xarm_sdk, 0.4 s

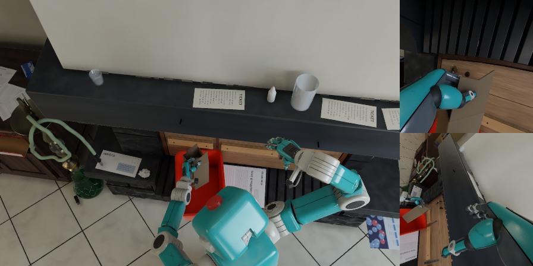R 155 -211 835, 28 1 -96, 96 3 28, 63, tips 10 -8 81, 14 69 82, 3 70 83, -8 70 80, -19 69 68. L 431 -127 449, 6 -95 -31, -96 3 -27, 0, tips 10 -27 82, 14 -36 83, 3 -34 83, -8 -31 79, -18 -31 72. Camera -89 183 1721, 42 -26 -87, -59 -81 -4
right.set_servo_cartesian([155.3, -210.8, 834.9, 163.6, 0.0, 91.9])
right.set_gripper_position(850)
right.move_thumb(9.8, -7.6, 81.3)
right.move_index(13.9, 69.4, 82.1)
right.move_middle(2.6, 69.9, 82.7)
right.move_ring(-8.3, 70.1, 80.3)
right.move_little(-18.6, 68.7, 67.6)
left.set_servo_cartesian([431.0, -126.9, 448.9, -138.9, -66.0, -130.0])
left.set_gripper_position(0)
left.move_thumb(9.9, -27.2, 81.8)
left.move_index(14.4, -35.8, 83.0)
left.move_middle(2.6, -34.1, 82.7)
left.move_ring(-7.9, -31.0, 78.9)
left.move_little(-17.6, -31.3, 72.3)

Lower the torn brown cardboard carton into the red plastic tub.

right.set_servo_cartesian([156.1, -211.5, 817.9, 163.6, 0.0, 91.9])
left.set_servo_cartesian([429.2, -125.9, 432.6, -139.0, -65.9, -130.0])
left.move_thumb(9.5, -45.9, 72.1)
left.move_index(12.8, -21.9, 76.8)
left.move_middle(2.6, -33.1, 82.7)
left.move_ring(-7.9, -29.0, 77.9)
left.move_little(-18.3, -31.9, 72.2)
